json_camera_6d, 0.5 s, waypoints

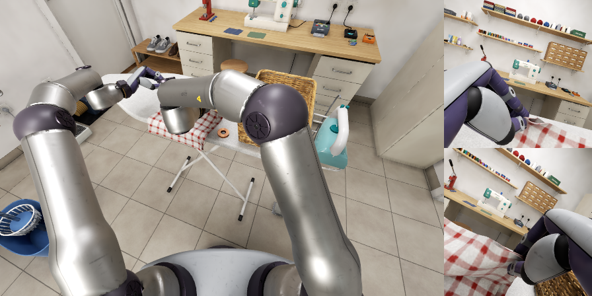R -43 -176 697, 16 7 98, 44 -90 -1, 0, tips 16 42 137, 23 56 138, 5 54 138, -12 53 134. L -235 -274 756, 85 8 52, 7 97 -25, 0, tips 13 -39 135, 22 -49 136, 6 -53 138, -12 -52 134. Camera 1436, 0 -61 -79
{"right": {"position": [-0.043, -0.176, 0.697], "rotation": [-0.883, -0.434, 0.176, 0.440, -0.898, -0.008], "gripper": 0.000, "thumb": [0.016, 0.042, 0.137], "index": [0.023, 0.056, 0.138], "middle": [0.005, 0.054, 0.138], "ring": [-0.012, 0.053, 0.134]}, "left": {"position": [-0.235, -0.274, 0.756], "rotation": [0.525, -0.248, -0.814, 0.068, 0.966, -0.250], "gripper": 0.000, "thumb": [0.013, -0.039, 0.135], "index": [0.022, -0.049, 0.136], "middle": [0.006, -0.053, 0.138], "ring": [-0.012, -0.052, 0.134]}}

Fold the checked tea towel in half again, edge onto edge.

{"right": {"position": [-0.056, -0.149, 0.689], "rotation": [-0.902, -0.394, 0.175, 0.370, -0.916, -0.157], "gripper": 0.001, "thumb": [0.022, 0.085, 0.114], "index": [0.021, 0.029, 0.124], "middle": [0.005, 0.042, 0.130], "ring": [-0.012, 0.053, 0.134]}, "left": {"position": [-0.250, -0.247, 0.750], "rotation": [0.499, -0.061, -0.864, -0.032, 0.995, -0.089], "gripper": 0.000, "thumb": [0.021, -0.074, 0.118], "index": [0.020, -0.029, 0.125], "middle": [0.005, -0.040, 0.131], "ring": [-0.011, -0.052, 0.134]}}
